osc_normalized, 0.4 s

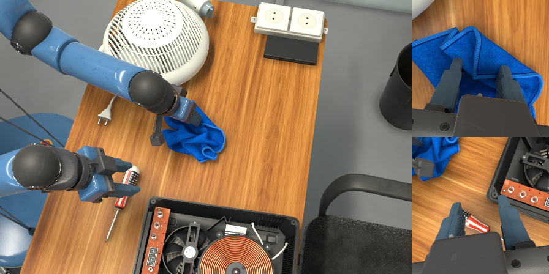R 570 -133 172, 48 31 -82, 53 -85 0, 44. L 636 99 36, 26 26 -93, 94 -27 19, 46. Camera 809 -438 1108, -10 41 -90, 98 20 -1

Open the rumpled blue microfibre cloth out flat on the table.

[0.000, 0.000, 0.000, 0.000, 0.000, 0.000, 0.06, -0.003, 0.001, -0.008, 0.000, 0.000, 0.000, 0.24]
